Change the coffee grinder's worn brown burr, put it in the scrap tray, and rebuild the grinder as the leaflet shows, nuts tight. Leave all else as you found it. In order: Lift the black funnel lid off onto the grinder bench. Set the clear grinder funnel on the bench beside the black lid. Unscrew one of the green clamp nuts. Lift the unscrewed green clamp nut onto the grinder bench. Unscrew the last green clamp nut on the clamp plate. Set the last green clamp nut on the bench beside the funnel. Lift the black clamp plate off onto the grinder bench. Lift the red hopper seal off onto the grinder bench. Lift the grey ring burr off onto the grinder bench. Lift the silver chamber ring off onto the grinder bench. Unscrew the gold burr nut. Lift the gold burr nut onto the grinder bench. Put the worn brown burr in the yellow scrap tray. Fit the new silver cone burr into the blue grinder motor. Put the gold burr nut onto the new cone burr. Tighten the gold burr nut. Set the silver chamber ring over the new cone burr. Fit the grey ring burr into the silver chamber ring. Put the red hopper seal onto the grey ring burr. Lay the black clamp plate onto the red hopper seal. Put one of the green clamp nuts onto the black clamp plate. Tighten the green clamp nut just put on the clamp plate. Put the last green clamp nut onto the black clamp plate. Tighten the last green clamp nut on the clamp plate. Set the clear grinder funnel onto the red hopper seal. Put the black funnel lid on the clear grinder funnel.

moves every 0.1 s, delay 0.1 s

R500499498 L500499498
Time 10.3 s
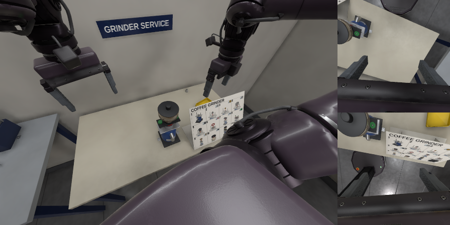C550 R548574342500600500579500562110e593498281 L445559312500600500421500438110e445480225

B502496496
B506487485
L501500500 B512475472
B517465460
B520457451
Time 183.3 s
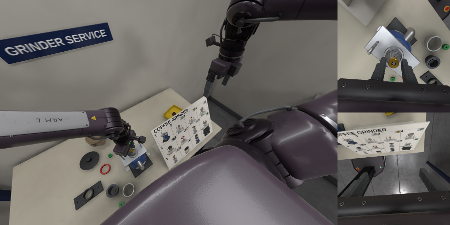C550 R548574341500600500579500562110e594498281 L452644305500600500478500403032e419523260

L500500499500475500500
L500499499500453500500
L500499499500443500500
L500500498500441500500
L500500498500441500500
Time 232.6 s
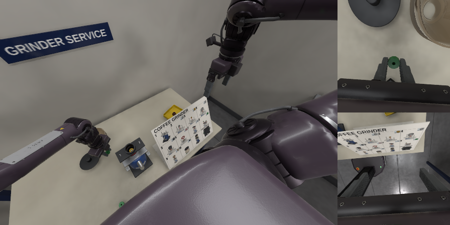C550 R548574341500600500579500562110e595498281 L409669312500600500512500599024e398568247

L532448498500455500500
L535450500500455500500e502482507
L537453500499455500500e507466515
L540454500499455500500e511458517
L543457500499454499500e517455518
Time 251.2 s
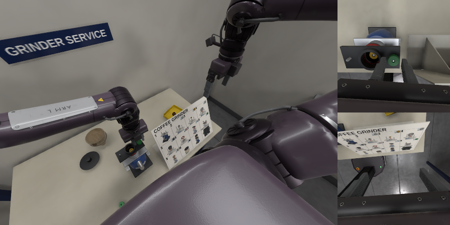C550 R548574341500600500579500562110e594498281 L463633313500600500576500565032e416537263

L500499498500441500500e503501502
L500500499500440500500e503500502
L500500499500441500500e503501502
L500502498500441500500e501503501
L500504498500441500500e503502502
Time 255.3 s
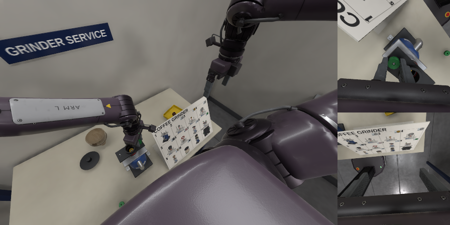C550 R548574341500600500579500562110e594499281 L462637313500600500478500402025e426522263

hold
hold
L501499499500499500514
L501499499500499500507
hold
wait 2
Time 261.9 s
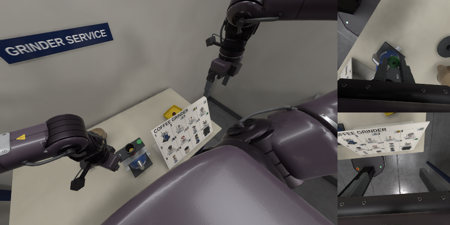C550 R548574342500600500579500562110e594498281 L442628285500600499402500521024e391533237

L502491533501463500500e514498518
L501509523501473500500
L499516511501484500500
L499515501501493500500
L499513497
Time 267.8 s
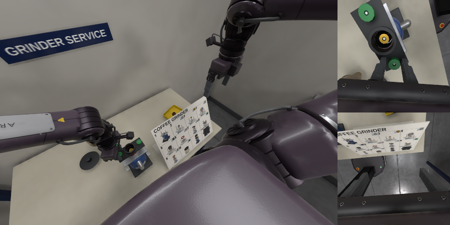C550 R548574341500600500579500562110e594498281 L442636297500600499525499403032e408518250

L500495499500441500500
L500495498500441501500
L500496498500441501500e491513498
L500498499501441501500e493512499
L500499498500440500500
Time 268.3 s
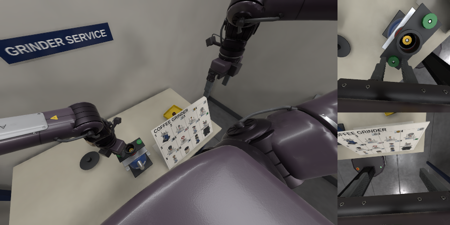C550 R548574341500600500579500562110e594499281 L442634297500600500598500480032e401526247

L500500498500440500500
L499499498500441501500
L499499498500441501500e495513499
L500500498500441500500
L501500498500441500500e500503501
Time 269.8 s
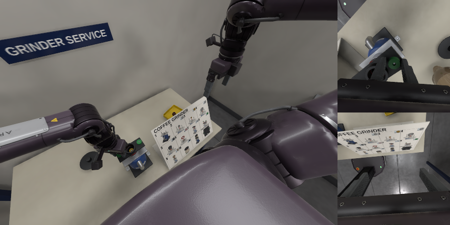C550 R548574341500600500579500562110e594498281 L442636296500600499400500504032e396538246

hold
hold
hold
L501500498500505500500
L501500498500525500500
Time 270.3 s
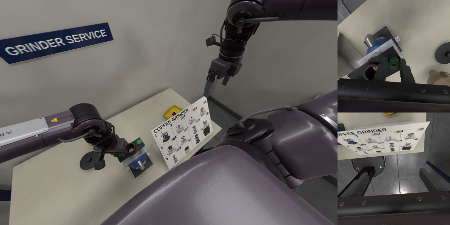C550 R548574341500600500579500562110e595498281 L442636297500600499400500500025e397538246

L501500498500547500500e505489503
L501500499500558499500
L501500499500560499500e507486503
L501500499500560499500
L501500499500559499500e509484503
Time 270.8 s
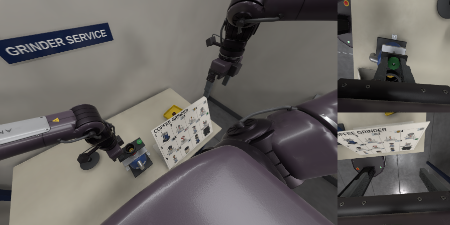C550 R548574342500600500579500562110e595499281 L442636297499600500440500580025e399533248

L501500498499559499500
L502500498499560500500
L502500498499560500500e511484504
L502500498499559499500
L501500498499559499500e513484504
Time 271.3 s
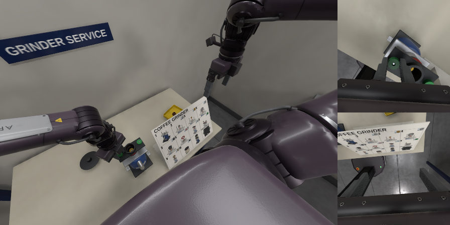C550 R548574342500600500579500562110e595499281 L442636297499600500546500589025e404524249

L501500498499560500500
L501500498500560500500
L501500498500559500500e509492502
L501500498500559500500
L501499498499559500500e504497502
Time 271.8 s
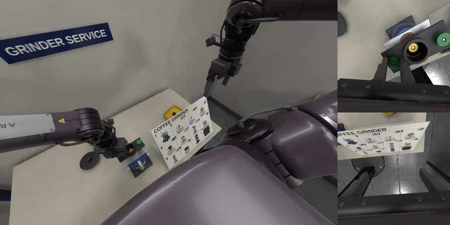C550 R548574341500600500579500562110e594498281 L442636297500600500600500497025e410517250

L500499497499559500500
L500499497500559499500e501499500
L500499498500559499500e498503500
L500499498499559499500e499503501
L500499498499559499500e500502501
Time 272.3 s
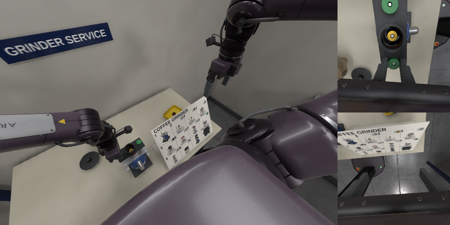C550 R548574341500600500579500562110e594499281 L442636296500600500541500409025e411515250

L500499498499556500514e497504501
L500499498499535500507
hold
hold
hold
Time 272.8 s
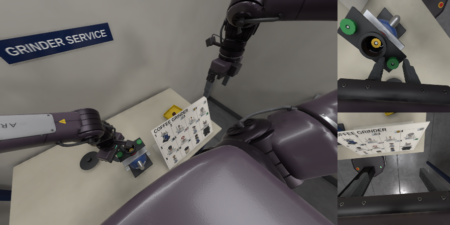C550 R548574341500600500579500562110e595499281 L442636296500600499478499403035e411516250

L500500499500500500500
hold
hold
hold
L500498498501475500500
L500497498501450500500
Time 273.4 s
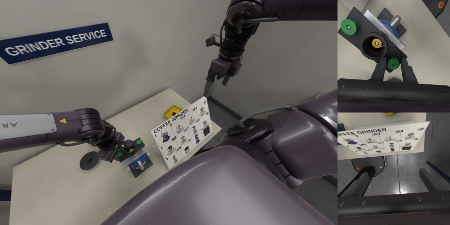C550 R548574341500600500579500562110e594499281 L442637296500600499478499403032e411516250

L499496498500441500500
L499495499500441500500
L500495499500441500500
L500495499500441500500
L500496499500441501500
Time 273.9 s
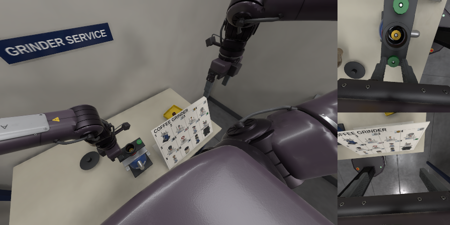C550 R548574341500600500579500562110e595499281 L442634296500600500573499431032e403524248

L500498499500441501500e494513500
L500499499500441500500
L500499499500441500500
L500500498500441501500
L499500498500441501500e496513500
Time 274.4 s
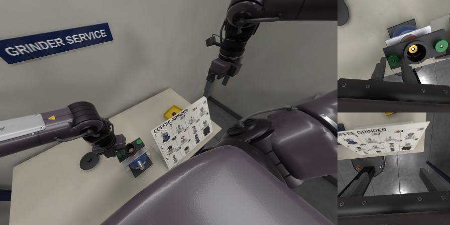C550 R548574341500600500579500562110e594499281 L442633297500600499593500536032e398532246

L500499498500441500500
L500499499501441501500e499503500
L500500499500441501500e501499501
L500500498500441500500e503497502
L500502498500441500500
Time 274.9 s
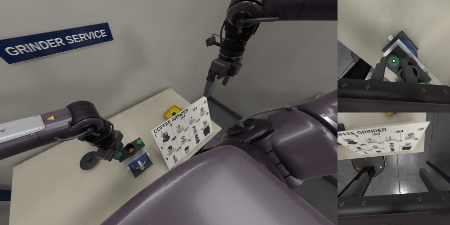C550 R548574341500600500579500562110e594498281 L442633297499600500508500600032e397536246

L500504499500441500500e499504501
L500506498500441500500e501502502
L500504499500441501500e500506502
L500504498500441500500e501504502
L500502499501445500468e501502501
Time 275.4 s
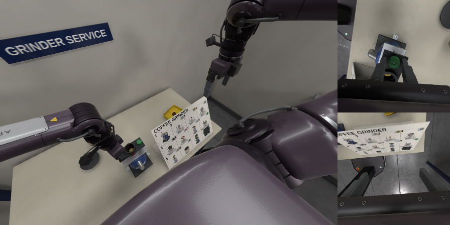C550 R548574341500600500579500562110e594499281 L442636297500600499414500551032e397538247

L500501498500466500500
L500500498500488500500
hold
hold
L500499498500500500500
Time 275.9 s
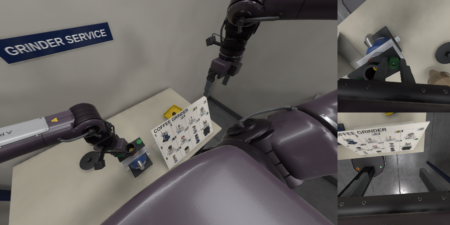C550 R548574341500600500579500562110e594498281 L442636297500600499400500500025e396538247

L500499498500504500500
L500499498500525500500
L501499498500547500500
L501499498500557500500e506485503
L501499498500559499500
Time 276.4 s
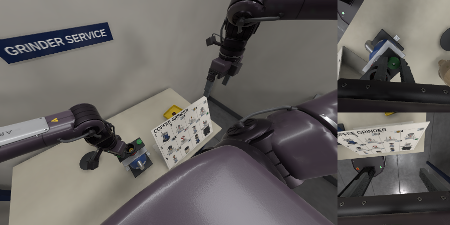C550 R548574341500600500579500562110e594498281 L442636297499600499407500536024e397537247

L501499498500559499500e508484503
L501499498500559500500
L501499498500560500500
L501499498499560500500e511484504
L501499498499559500500
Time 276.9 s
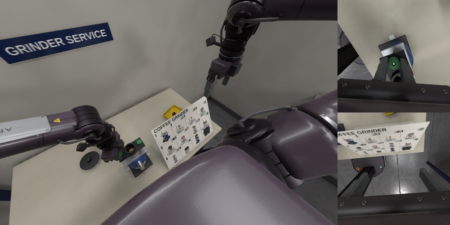C550 R548574341500600500579500562110e595499281 L442637297499600500492500600024e401528248

L501499498499559500500e512484504
L501499498499559500500
L501499498499559500500e515483504
L501499498499560500500
L501499498500559500500
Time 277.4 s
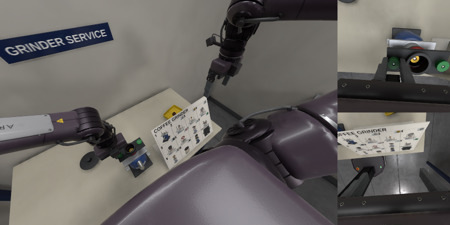C550 R548574341500600500579500562110e595499281 L442636297500600500586500551024e408519249

L501499498500559500500e508493503
L501499498500559500500e501501502
L501499498500559500500e502500501
L501499497500560500500e502500501
L501499498499560500500
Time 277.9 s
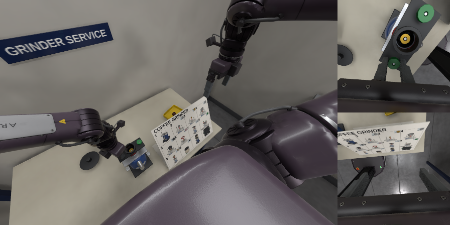C550 R548574341500600500579500562110e595498281 L442636296500600500583500445024e411515250

L501499498499559500500e503498502
L501499498499559499500e496504500
L500499498499555499514e497503500
L500499498499534499508
L500499498500512500500
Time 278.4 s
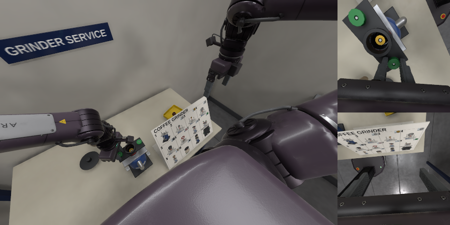C550 R548574341500600500579500562110e595499281 L442637296500600500488500401024e412515250

hold
hold
hold
L500499499500496500500
L500499499500475500500
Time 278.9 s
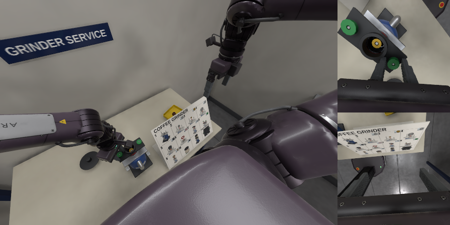C550 R548574341500600500579500562110e594499281 L442637297500600500477500403032e412515250

L500498499500453500500
L500496499500443500500
L500494499500441500500
L500494499500440500500
L500495499500440501500
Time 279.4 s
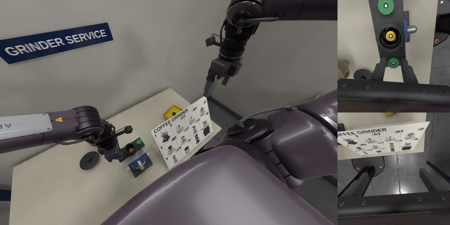C550 R548574341500600500579500562110e594498281 L442635297500600499555499417032e406521249

L500497498500441501500
L500498498501441500500e492513498
L500499499501441500500
L499499499500442500500
L499499498500441500500
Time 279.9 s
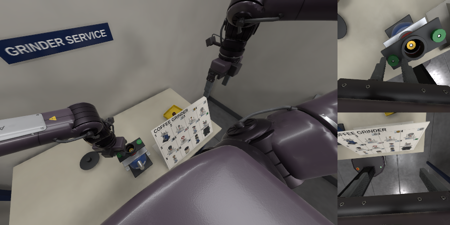C550 R548574341500600500579500562110e594499281 L442634297500600500599500514032e400529247

L500499498500440501500
L500500498500441501500e497513501
L500500499500442500500e500504501
L500500499500441500500e501501501
L500501498500441500500e500503501
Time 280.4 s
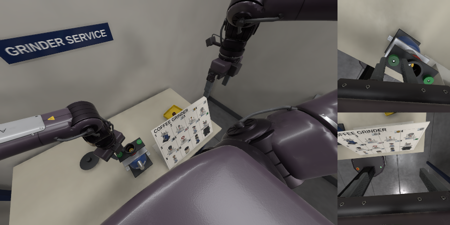C550 R548574341500600500579500562110e595499281 L442634297500600500530500595032e397535246

L500502498500440500500e501502502
L500503499500441500500
L500505498500441500500e501505502
L500505498500441500500e501504502
L500503499500441501500e502503503
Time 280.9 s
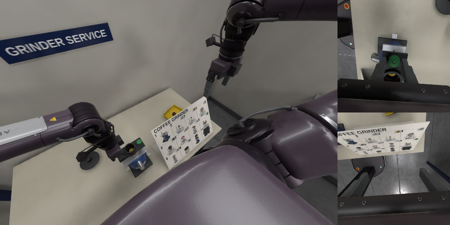C550 R548574341500600500579500562110e595499281 L442635297500600499427500569032e397537246

L500502499500445501468e501502502
L500501498500465500500
hold
L500499498
hold
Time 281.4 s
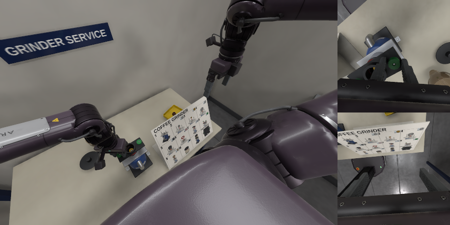C550 R548574341500600500579500562110e594499281 L442637297500600499400500500032e396539247

L501499499
hold
hold
L501499499500525500500e503492502
L501499499500550500500
L501499499500559499500e507484503
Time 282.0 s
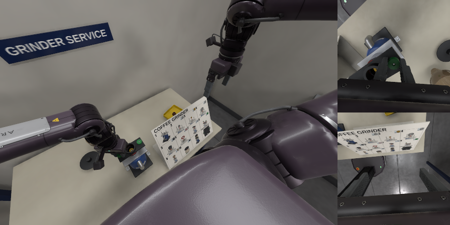C550 R548574342500600500579500562110e595499281 L442637297499600499401500515025e397538247

L501499499500559499500
L501499499500559499500e508484502
L501499499500560499500
L501499499500560499500
L501499499500560499500e510484503
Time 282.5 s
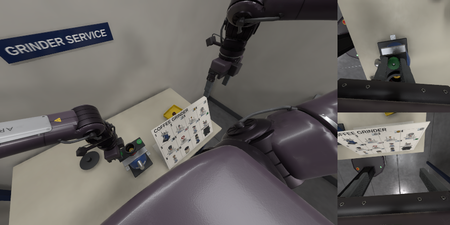C550 R548574342500600500579500562110e595498281 L442636297499600500469500595025e401529248

L501499499499560499500
L501499498499560500500
L501499498500560500500e515483504
L501499498500559499500
L501499498500559499500
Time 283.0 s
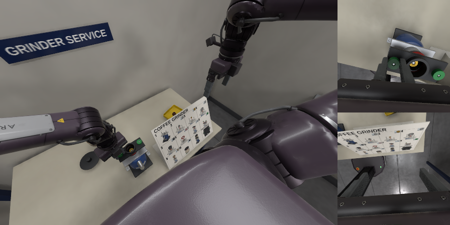C550 R548574342500600500579500562110e595499281 L442637297499600500573500568025e407520250

L501499498500560500500e509492502
L500499498500560500500
L500499499500560499500e503498501
L500499499500560499500e498503501
L500499499500560500500e499502501
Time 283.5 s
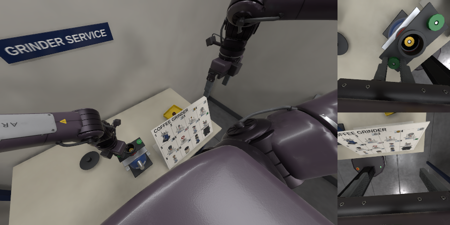C550 R548574341500600500579500562110e594498281 L442637296500600500594500465024e412515250

L500499499500560500500e494507500
L500499498500560499500e497504500
L501499498500560499500e500500500
L500499498500557500500
L500499498500537500500e505497502
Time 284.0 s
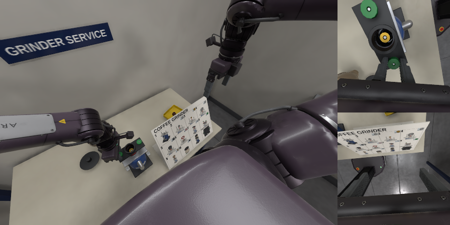C550 R548574341500600500579500562110e594499281 L442637297500600500510500401025e410517250

hold
hold
L500499498500501500500
L500499498500501500508
hold
hold
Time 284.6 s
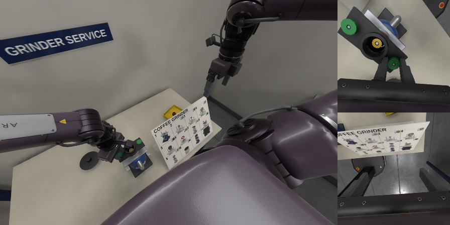C550 R548574341500600500579500562110e594499281 L442637297500600500478500402024e411516250

hold
L499498499500500500500
L496488500500496500500
L491479503500492500496
L476482512500486500500e488502491
